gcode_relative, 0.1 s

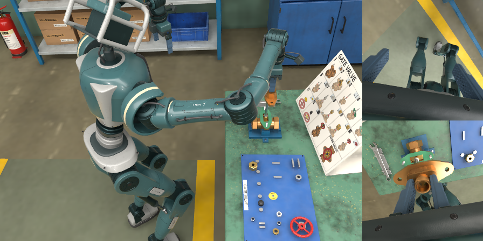R 511 -311 266, 0 0 -100, -59 -80 0, 26. L 314 160 287, 0 0 -100, 0 -100 0, 110. Base. Camera -250 -1054 1196, 31 62 -72, 84 -53 -9

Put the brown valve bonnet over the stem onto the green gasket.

T1 G91 G1 X3.0 Y6.4 Z-10.3 A0.0 B0.0 C0.0 S0.0
